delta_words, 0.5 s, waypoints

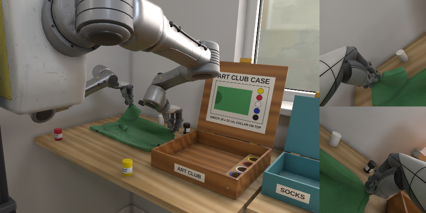R 70 407 1213, 16 97 19, 63 -25 74, 0, tips 17 43 135, 26 55 136, 7 54 137, -11 51 132. L -156 345 1428, 18 96 20, -64 27 -72, 0, tips 19 -53 134, 28 -57 137, 5 -44 130, -11 -51 131. Base. Camera 471, 1 25 97, 100 -2 0

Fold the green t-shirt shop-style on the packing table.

R left 10 down 2 near 11 tipaway 3 tipright 3t506541477i494478489m498485492r500500500 L left 32 near 38 tipaway 6 ccw 5 tipright 5t505464479i490527487m501500499r500499500
